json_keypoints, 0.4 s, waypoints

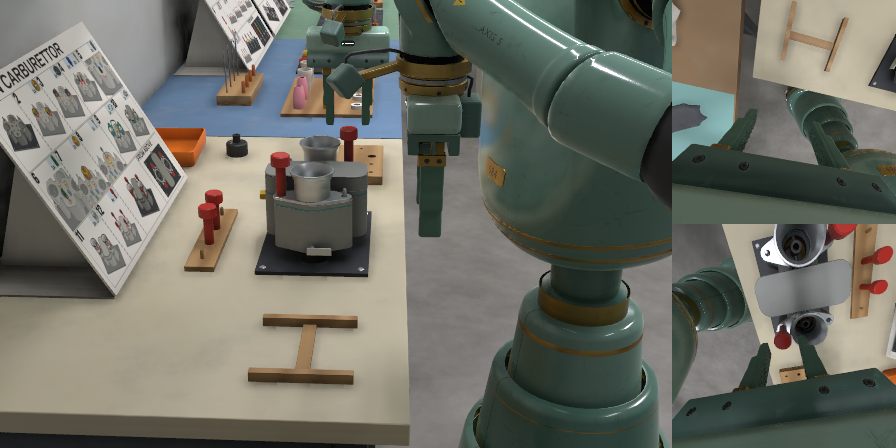R 311 -153 171, 0 0 -100, 97 -25 0, 38. L 325 246 193, 0 0 -100, -28 -96 0, 72. Base. Camera 590 1008 529, -20 -89 -40, -98 22 -1
{"right": {"points": [310.8, -152.3, 291.0, 282.5, -145.4, 171.0, 339.1, -159.8, 171.1]}, "left": {"points": [324.8, 245.4, 313.3, 311.8, 201.6, 193.2, 337.4, 289.7, 193.4]}, "base": [0.0, 0.0, 0.000]}

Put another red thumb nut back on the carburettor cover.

{"right": {"points": [333.5, -149.6, 302.6, 308.1, -164.0, 182.6, 359.2, -135.8, 182.6]}, "left": {"points": [324.7, 245.3, 313.4, 311.7, 201.5, 193.3, 337.4, 289.6, 193.4]}}
